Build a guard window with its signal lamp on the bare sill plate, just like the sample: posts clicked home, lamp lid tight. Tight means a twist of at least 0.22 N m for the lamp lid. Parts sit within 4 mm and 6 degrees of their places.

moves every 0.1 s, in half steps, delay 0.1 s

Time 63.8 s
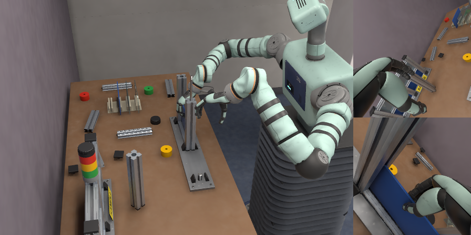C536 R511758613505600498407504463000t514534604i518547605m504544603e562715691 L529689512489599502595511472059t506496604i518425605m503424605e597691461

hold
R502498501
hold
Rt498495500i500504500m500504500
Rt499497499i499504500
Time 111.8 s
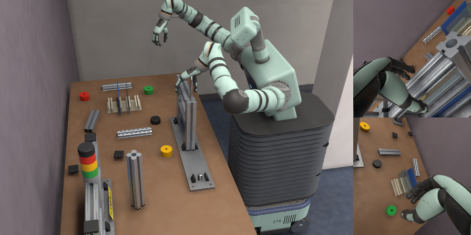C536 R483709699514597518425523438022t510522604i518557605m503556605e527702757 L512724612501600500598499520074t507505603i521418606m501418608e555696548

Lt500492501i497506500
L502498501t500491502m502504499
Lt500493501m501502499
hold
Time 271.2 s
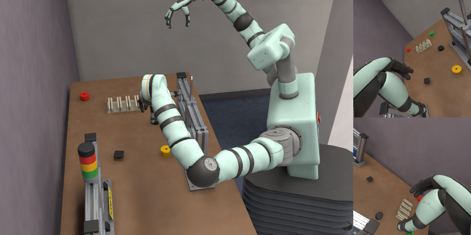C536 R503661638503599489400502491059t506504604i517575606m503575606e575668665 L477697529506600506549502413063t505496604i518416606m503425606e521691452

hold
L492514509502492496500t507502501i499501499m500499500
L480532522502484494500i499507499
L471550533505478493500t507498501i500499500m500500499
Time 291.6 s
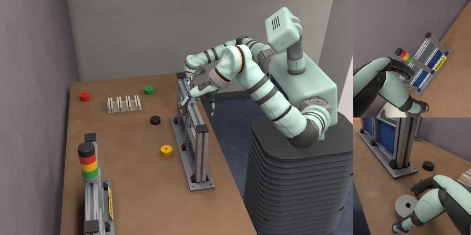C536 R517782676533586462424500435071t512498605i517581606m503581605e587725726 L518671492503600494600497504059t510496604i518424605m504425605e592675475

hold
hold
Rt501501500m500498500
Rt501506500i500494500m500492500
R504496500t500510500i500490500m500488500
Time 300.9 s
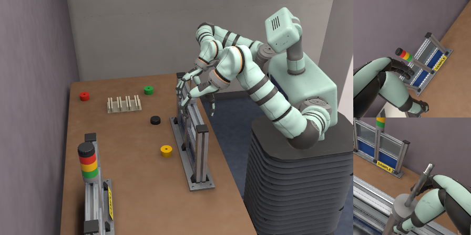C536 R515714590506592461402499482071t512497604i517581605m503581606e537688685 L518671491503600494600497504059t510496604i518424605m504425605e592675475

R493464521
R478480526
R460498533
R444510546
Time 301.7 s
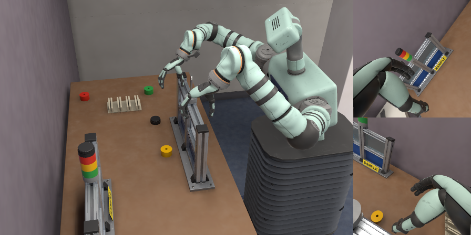C536 R492715610507592461402499481071t512498605i517581605m503581606e543694698 L518671491503600494600497504059t510496604i518424605m504425605e592675475

R423540589
R430542594
R436542599
R442546601500506500500
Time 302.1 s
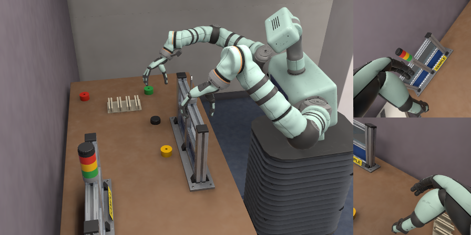C536 R475725631507592461402499481071t512498605i517581605m503581606e548700704 L518671491503600494600497504059t510496604i518424605m504425605e592675475

R449548604499514502500
R457550608497518501500
R460552609496520500500
R467554608496522500500
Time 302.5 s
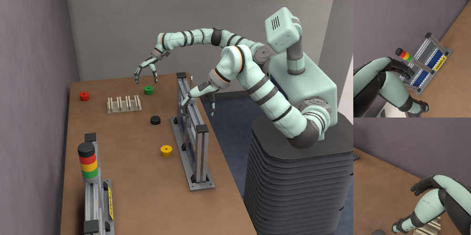C536 R464737654502591458400499493071t512498605i517581605m503581606e552705709 L518670491503600494600497504059t510496604i518424605m504425605e592675475

R475554605496524500500
R484554604496524500500
R493556608497522501500
R501558611497522501500
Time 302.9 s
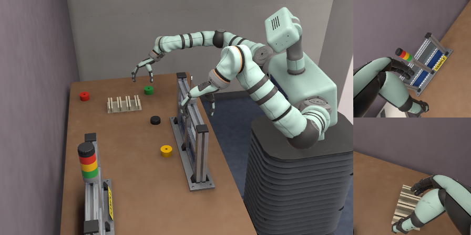C536 R459750678495589455401500510071t512498605i517581605m503581606e557710713 L518671491503600494600497504059t510496604i518424605m504425605e592675475

R506560609496522500500
R512556601496522500500
R517548588497520501500
R518540571497516501500
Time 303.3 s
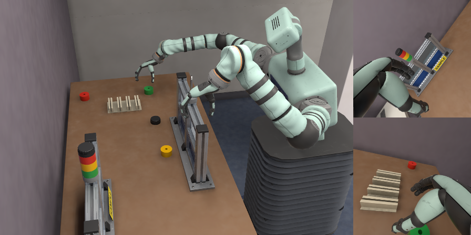C536 R460762701488587453403500526071t512498605i517581605m503581606e562715716 L518670492503600494600497504059t510496604i518424605m504425605e592675475

R517534553497512501500
R513530531500508500500
R509526515e497510497
R505514504500502500500
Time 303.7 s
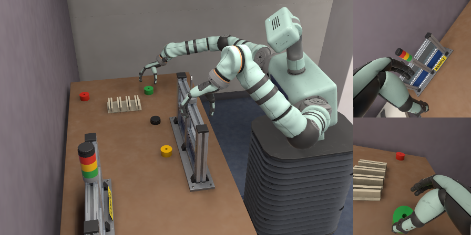C536 R462770709485587453405501532071t512498605i517581605m503581606e564718717 L518670492503600494600497504059t510496604i518424605m504425605e592675475

hold
hold
hold
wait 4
R504510495
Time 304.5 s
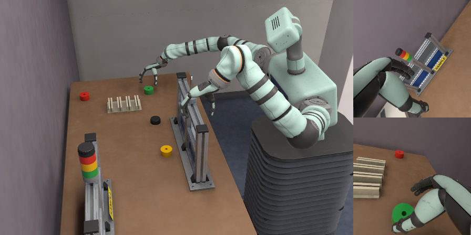C536 R462771709484587453405501532071t512498605i517581605m503581606e564718717 L518670492503600494600497504059t510496604i518424605m504425605e592675475

R506524492
R505534493
R504536495
R503530497
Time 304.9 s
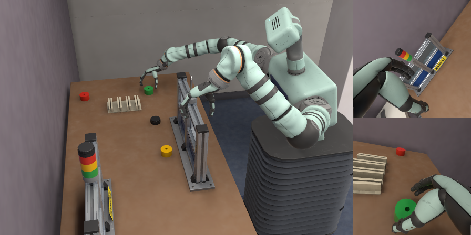C536 R463777708484587453405501532071t512498605i517581605m503581606e563722716 L518670492503600494600497504059t510496604i518424605m504425605e592675475

R503522499
hold
R503500499
hold
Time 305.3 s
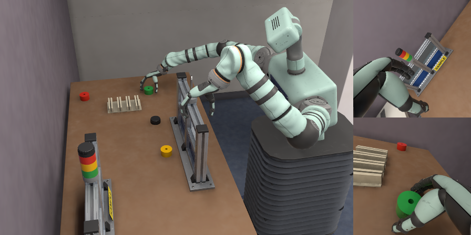C536 R463782708484587453405501532071t512498605i517581605m503581606e563725715 L518670492503600494600497504059t510496604i518424605m504425605e592675475

hold
Rt500502500i500498500m500498500
R502494501500502500500t500508500i500492500m500492500
Rt500511500i500488500m500489500
Rt500511500i500489500m500489500
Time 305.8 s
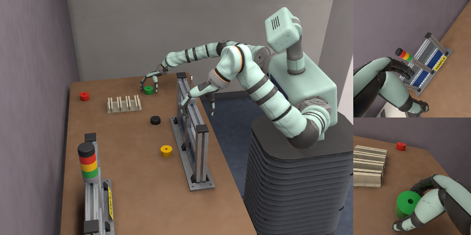C536 R463782708484587453406501533058t513504605i517574605m503574606e563724715 L518670492503600494600497504059t510496604i518424605m504425605e592675475

Rt500510500i500489500m500488500
Rt500510500i500489500m500489500
Rt500501500i500495500m500499499
Rt500505500i500499500m500499499
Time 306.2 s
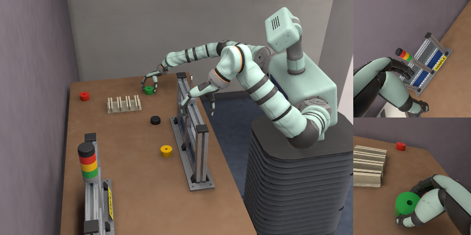C536 R463782708484587453406501533044t513509605i517565606m503566606e563724715 L518670492503600494600497504059t510496604i518424605m504425605e592675475

R503494499t501513498i500496499m500498498
R503476499t501518497i500492498m501495498
R501458498i500491498
R495444491500496500500t501517497i500488498m500491499
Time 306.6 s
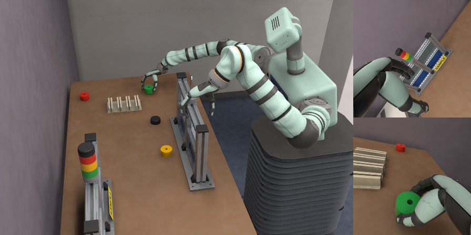C536 R462777708484587453406501533043t513511604i518566605m504567605e563722716 L518670492503600494600497504059t510496604i518424605m504425605e592675475

R489434485500490500500
R481422472500484500500m500492499
R474408463499482502500
R475396452499480502500
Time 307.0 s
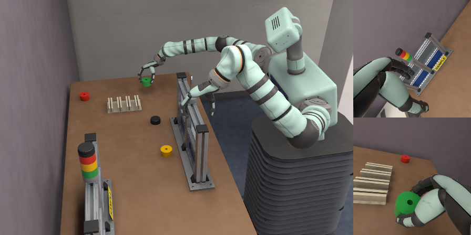C536 R458761703489587452403500523043t513511604i518565605m503566606e560717714 L518670492503600494600497504059t510496604i518424605m504425605e592675475

R481386442500476500500
R488386432500476500500e465462474
R493394423500478500500e465458474
R500400418500478500500
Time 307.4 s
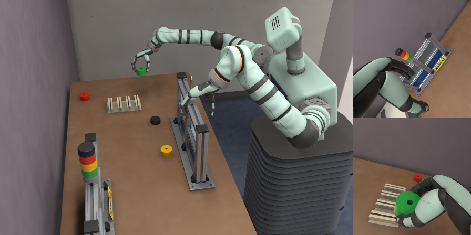C536 R455738688497587451400500506043t513511604i518565605m503566606e553708710 L518670492503600494600497504059t510496604i518424605m504425605e592675475

R507406416497476501500
R514410415497476501500
R520412413500478500500
R530414408500480500500
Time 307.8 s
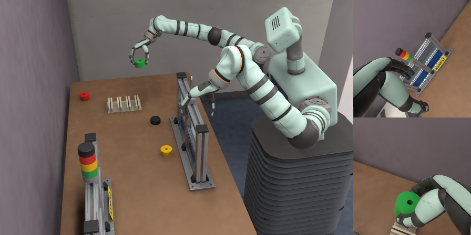C536 R458718669506587451401500488043t513511604i518565605m503566606e549701705 L518671492503600494600497504059t510496604i518424605m504425605e592675475

R540418406500484500500
R545426404
R550432402
R557438401
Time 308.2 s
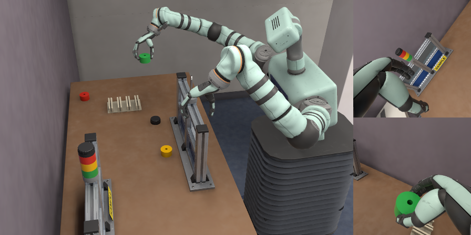C536 R467702648509587452402500482043t513511604i518565605m503566606e548695703 L518671491503600494600497504059t510496604i518424605m504425605e592675475

R562442400
R566450400
R571456400
R577460400
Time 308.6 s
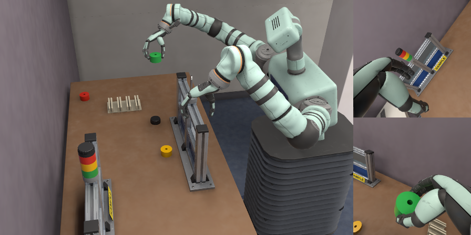C536 R482691625509587452402500482043t513511604i518565605m503566606e546688700 L518671491503600494600497504059t510496604i518424605m504425605e592675475

R581462402
R582464404498498499500
R583466407
R577472415
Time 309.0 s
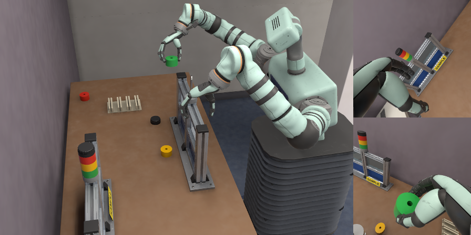C536 R500684604509587451402500481043t513511604i518565605m503566605e543681692 L518671491503600494600497504059t510496604i518424605m504425605e592675475

R571476426
R561484439
R548492453
R531504472
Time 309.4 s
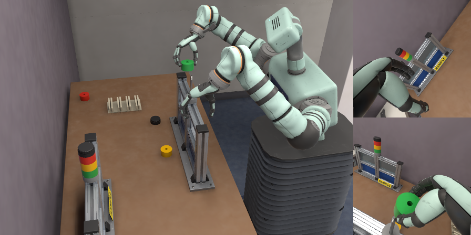C536 R513681590509587451402500481043t513511604i518565605m503566605e541674684 L518671491503600494600497504059t510496604i518424605m504425605e592675475

R515512489
R507510499
hold
hold
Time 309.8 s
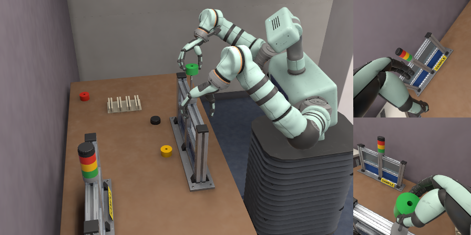C536 R515683588510587451402500481043t513511604i518565605m503566605e540675683 L518671491503600494600497504059t510496604i518424605m504425605e592675475

hold
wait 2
R501498503
R500498504
hold
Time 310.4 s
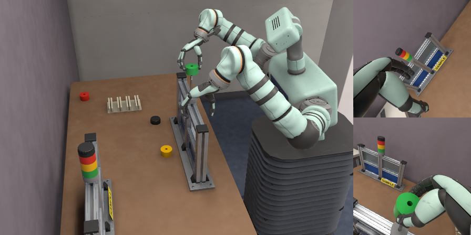C536 R515683588510587451402500481043t513511604i518565605m503566605e540675684 L518671491503600494600497504059t510496604i518424605m504425605e592675475

hold
hold
R504500502502500501500
R504504500506500502500
R503506499509500504500
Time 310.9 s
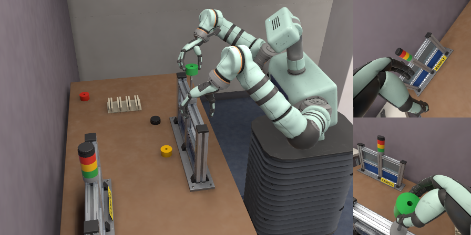C536 R515684588509588453402500481043t513511604i518565605m503566605e540675683 L518671491503600494600497504059t510496604i518424605m504425605e592675475

R503506499509500504500
R502508501
R504508502
R503504503
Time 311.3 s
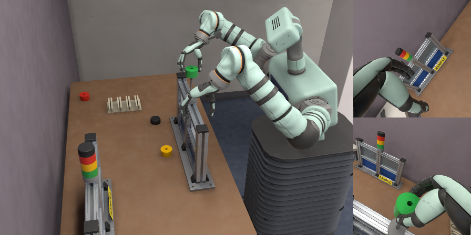C536 R515687588507590456402499481043t513511604i518565605m503566605e540674682 L518671491503600494600497504059t510496604i518424605m504425605e592675475

R501502503
R502504501
R504506502
R504506502
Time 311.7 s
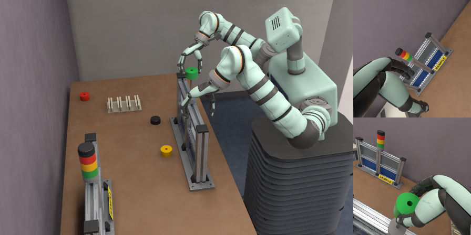C536 R515688588508590456402499481043t513511604i518565605m503566605e540675683 L518671491503600494600497504059t510496604i518424605m504425605e592675475

R502506501
R501504503
hold
hold
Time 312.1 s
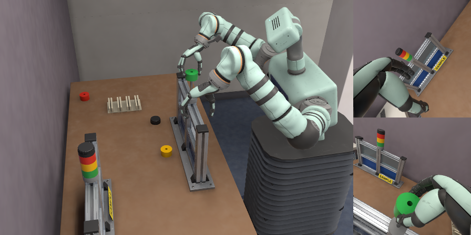C536 R515690588508590456402499481043t513511604i518565605m503566605e540676683 L518671491503600494600497504059t510496604i518424605m504425605e592675475

hold
R504506502
R502528501
R502544501
R504552502
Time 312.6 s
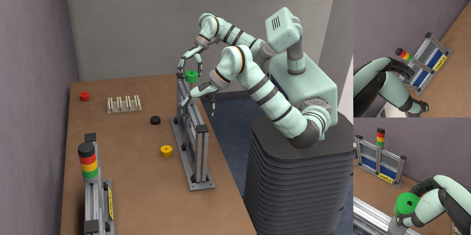C536 R515694588507590456402499481043t513511604i518565605m503566605e539679684 L518671491503600494600497504059t510496604i518424605m504425605e592675475

R504554502
R504552502
R504546502
R502536501
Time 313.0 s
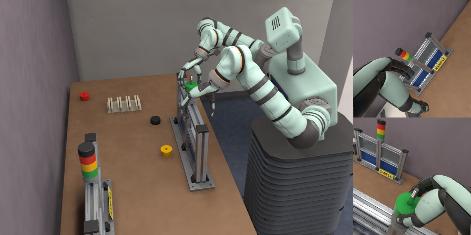C536 R515706588507590456402499481043t513511604i518565605m503566605e538685685 L518671491503600494600497504059t510496604i518424605m504425605e592675475

R502522501
R503508503
hold
R502500501502500501500
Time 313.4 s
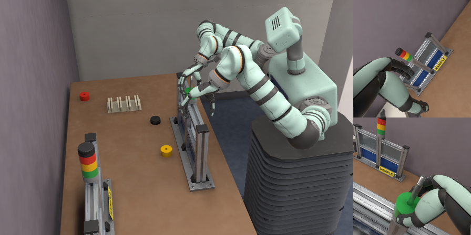C536 R515711588507590456402499481043t513511604i518565605m504566605e538686686 L518671491503600494600497504059t510496604i518424605m504425605e592675475

hold
hold
Rt497490500i500509500m500508501
Rt496488500i499509500m500509501
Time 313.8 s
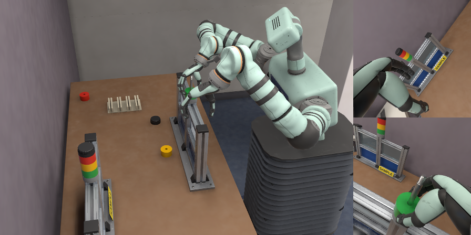C536 R515711588507590457402498481044t513510604i518566605m504566605e537686686 L518671491503600494600497504059t510496604i518424605m504425605e592675475

hold
Rt498490499i500509499m500508500
Rt499494499i500506500m500506499
Rt500499500i501504500m500505499
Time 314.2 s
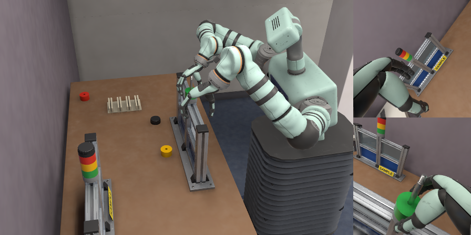C536 R515711588507590457402499481068t510497604i517578605m503577606e537686686 L518671491503600494600497504059t510496604i518424605m504425605e592675475

hold
Rt500503500i500501500
Rt500502500
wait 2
R502484510t503498500i500501500m500501500
R500470515
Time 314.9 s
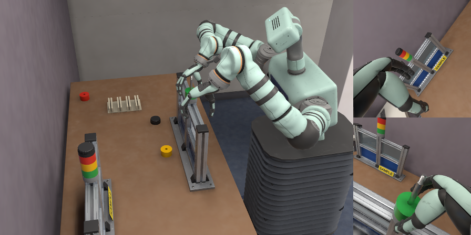C536 R515711588507590457402499481068t510499604i517580605m503580605e538686686 L518671491503600494600497504059t510496604i518424605m504425605e592675475

R500458520i500501500
R501450524m500501500
R498450525498492499500
R494452524498484499500
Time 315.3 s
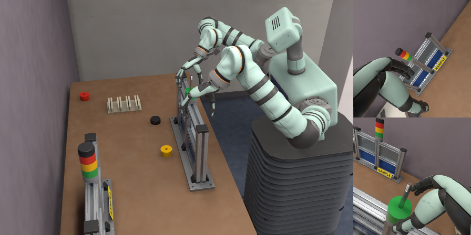C536 R514702593507590457402499480071t512497604i518581605m503581605e541682690 L518671491503600494600497504059t510496604i518424605m504425605e592675475

R494460519498482499500
R495466513498484499500
R497478507
hold
